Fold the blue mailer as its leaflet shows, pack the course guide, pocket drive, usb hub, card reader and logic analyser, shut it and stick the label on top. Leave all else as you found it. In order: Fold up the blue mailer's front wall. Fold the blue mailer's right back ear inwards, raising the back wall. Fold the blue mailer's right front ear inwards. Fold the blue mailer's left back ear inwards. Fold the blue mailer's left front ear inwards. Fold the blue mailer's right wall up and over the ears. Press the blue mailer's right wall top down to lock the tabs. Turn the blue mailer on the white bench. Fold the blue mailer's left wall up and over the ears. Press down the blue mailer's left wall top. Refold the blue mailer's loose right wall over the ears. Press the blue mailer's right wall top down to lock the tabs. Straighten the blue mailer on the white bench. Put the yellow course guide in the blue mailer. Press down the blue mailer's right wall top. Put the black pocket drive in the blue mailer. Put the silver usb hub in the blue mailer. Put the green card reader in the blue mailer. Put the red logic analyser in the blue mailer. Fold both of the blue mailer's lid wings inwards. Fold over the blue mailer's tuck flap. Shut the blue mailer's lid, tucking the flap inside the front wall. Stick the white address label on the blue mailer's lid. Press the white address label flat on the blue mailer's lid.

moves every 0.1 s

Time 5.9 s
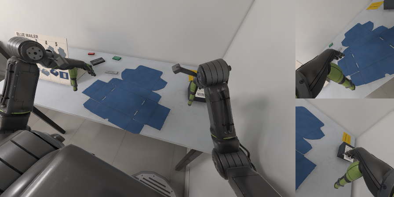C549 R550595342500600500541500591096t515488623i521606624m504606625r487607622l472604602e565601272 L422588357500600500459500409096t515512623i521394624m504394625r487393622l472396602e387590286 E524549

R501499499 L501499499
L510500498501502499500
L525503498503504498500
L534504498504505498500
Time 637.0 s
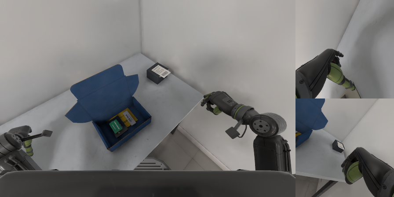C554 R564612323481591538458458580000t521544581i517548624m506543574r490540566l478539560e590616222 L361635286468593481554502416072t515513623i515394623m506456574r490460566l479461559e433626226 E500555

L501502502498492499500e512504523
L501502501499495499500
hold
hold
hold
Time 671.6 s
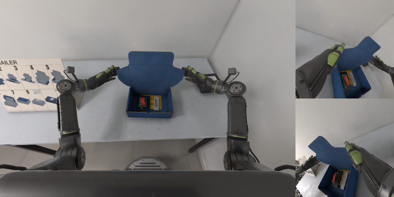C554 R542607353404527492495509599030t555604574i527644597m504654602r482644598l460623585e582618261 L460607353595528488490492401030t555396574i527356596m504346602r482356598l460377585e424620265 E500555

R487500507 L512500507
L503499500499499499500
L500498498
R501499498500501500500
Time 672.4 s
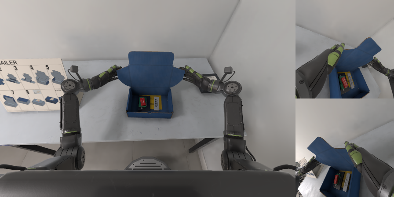C554 R540607354404526493496511599030t555604574i527644597m504654602r482644598l460623585e580619262 L462607354596525489491490401030t555396574i527356596m504346602r482356598l460377585e424620265 E500555

R499499490 L500500489
R499499487 L501499487
R498498487 L502498488
R498499487 L502499488
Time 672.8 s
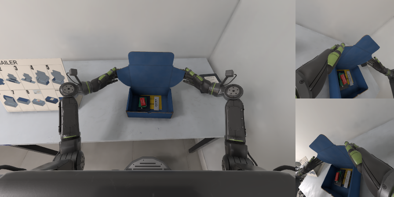C554 R539607349404526493496511599030t555604574i526644597m504654602r482644598l460623585e580620258 L463607350596526489492490401030t555396574i527356596m504346602r482356598l460377585e424621261 E500555

R499499488e496503491 L501499488
R499499492 L500499492
hold
Li500501501
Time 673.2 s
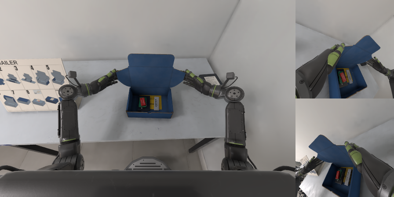C554 R539607347404526493496511599030t555604574i527644596m504654602r482644598l460623585e579621255 L463607347596525489492490401030t555396574i527356596m504346602r482356598l460377585e424622259 E500555

Ri500499501 L500499499
hold
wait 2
R496499497500506500500 L504499499500494500500
R492498495500513500500 L507498499500487500500e506507481
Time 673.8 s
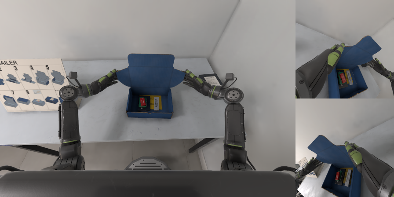C554 R538607346403526499502511599030t555604574i527643597m504654602r482644598l460623585e578621253 L464607347597525495497490401029t555396574i527357597m504346602r482356598l460377585e425623257 E500555

R490498494500516500500 L509497497500484500500e503507475
R489498496501517500500 L510498496500483500500e502505474
R488499496501517500500e482507477 L511499496500483500500e505504474
R487499496500516500500e487504477 L511500495500484500500e508504476
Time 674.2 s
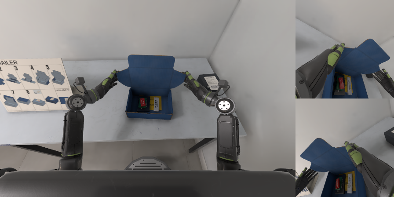C554 R534607346406526523527510596030t555604574i526644596m504654602r482644598l460623585e570625244 L468607348595526519522489403029t555396574i527357597m504346602r482356598l460377585e427625247 E500555

R487499495500514500500i501499501e490503480 L511499494500486500500e509504478
R487498494500512500500e488503483 L512498493501488499500e511503481
R486498493500510500500e484503484 L514498492500490499500i500500501e516503483
R484498492500509500500e480502485 L516498492500491500500e521503485
